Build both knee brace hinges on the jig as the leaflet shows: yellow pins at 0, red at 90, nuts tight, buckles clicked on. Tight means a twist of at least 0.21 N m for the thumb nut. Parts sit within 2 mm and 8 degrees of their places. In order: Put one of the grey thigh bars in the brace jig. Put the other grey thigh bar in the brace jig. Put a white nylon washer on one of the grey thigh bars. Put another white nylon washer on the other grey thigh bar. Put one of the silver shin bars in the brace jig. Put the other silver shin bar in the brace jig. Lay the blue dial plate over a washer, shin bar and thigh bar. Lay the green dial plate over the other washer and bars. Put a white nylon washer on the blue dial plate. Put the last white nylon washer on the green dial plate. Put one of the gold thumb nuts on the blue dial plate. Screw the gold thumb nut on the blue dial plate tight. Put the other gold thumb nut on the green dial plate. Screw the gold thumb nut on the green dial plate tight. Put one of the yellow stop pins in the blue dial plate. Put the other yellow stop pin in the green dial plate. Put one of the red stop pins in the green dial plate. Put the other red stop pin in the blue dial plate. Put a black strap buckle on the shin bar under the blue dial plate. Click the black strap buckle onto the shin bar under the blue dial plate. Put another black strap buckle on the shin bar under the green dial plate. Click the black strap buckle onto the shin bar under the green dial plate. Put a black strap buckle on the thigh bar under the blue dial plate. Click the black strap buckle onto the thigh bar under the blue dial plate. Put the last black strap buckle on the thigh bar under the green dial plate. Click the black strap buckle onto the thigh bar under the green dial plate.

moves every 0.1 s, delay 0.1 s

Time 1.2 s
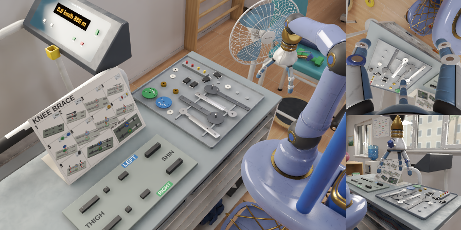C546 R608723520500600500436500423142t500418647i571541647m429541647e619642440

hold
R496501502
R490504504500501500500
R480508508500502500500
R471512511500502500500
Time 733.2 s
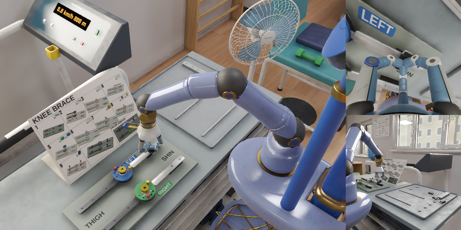C546 R478772463501600500565500576001t500491631i507504631m493503631e542666442

Rt500488502i511507501m488508501
R501502502t500481502i518511501m481511501
Rt500477503i520512501m479512500
Rt500480502i517510500m483510499
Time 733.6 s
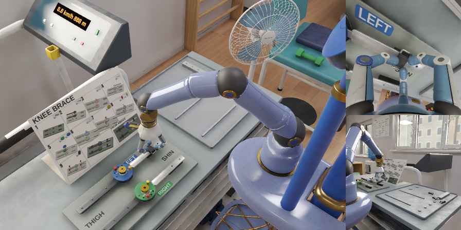C546 R479772464501600500565500576030t500477632i519511632m480512632e543666443

Rt500493500i507504500m493504500
Rt500504499i498499501m502499501
Rt500508499i495497501m506497501
Ri495497501m506497501
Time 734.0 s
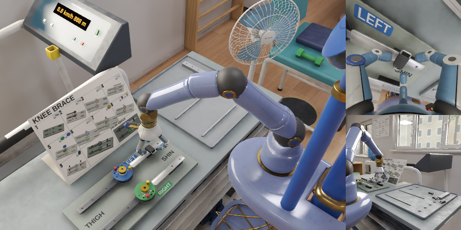C546 R479773464501600500565500576051t500467633i529517633m470517632e543666443

Ri497498500
hold
hold
R501499500
R501498500500500501500
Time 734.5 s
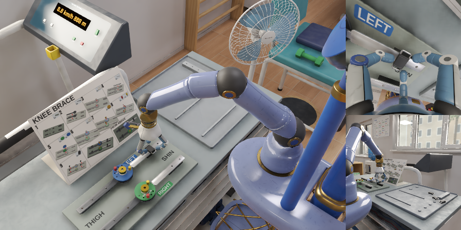C546 R479773464501600500565500576042t500471633i525515633m475515633e543666443

R501500500
R500503499
R500505500
R500505500
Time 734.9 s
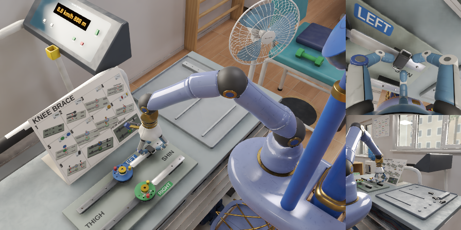C546 R479773464500600500565500576042t500471633i525515633m475515633e543666443

hold
hold
hold
Rt500504500i497498500m503498500
Rt500504499i497498498m503498498
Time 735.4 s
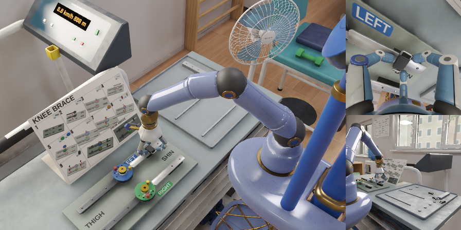C546 R479774464500600500565500576042t500471633i525515633m475515633e542666443

Rt500502500i499499500m501499500
Ri499499500m501499500
R500500500t500502499i496497498m504497498
Rt500505498i492496496m507496496
Ri492495496m507495496
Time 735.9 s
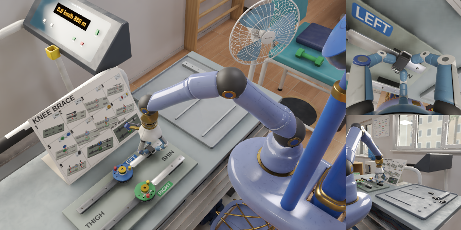C546 R479774464500600500565500576034t500475632i521513632m479512632e542666443

Rt500506498m506496497
hold
Ri494496497m506496497
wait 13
R500499500
hold
hold
hold
hold
R500499500
hold
hold
hold
hold
hold
R500498500
hold
hold
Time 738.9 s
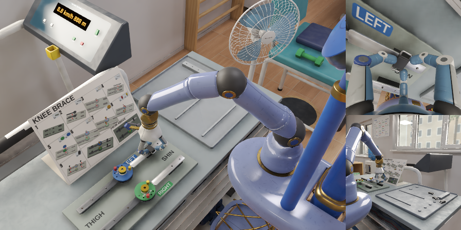C546 R479774464500600500565500576031t500476632i520512631m480512631e543666443

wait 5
R501498499
hold
hold
R500499500
hold
hold
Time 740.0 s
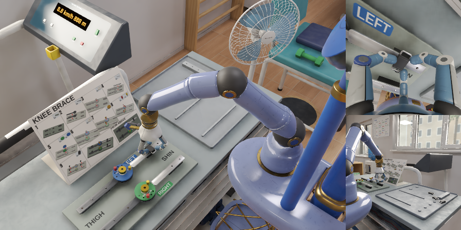C546 R479774464500600500565500576031t500476632i520512632m481512631e543666443

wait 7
R500498500
hold
hold
hold
hold
hold
hold
R500498500
hold
hold
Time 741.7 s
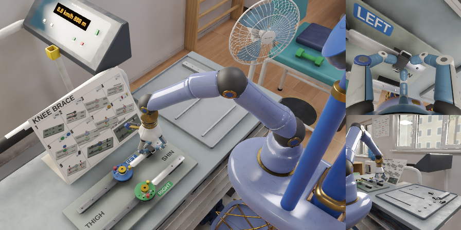C546 R479773464500600500565500576031t500476632i520512632m480512631e543666443

Rt500506496i494495496m505495497
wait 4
R500500500
hold
R500501500
R500501500
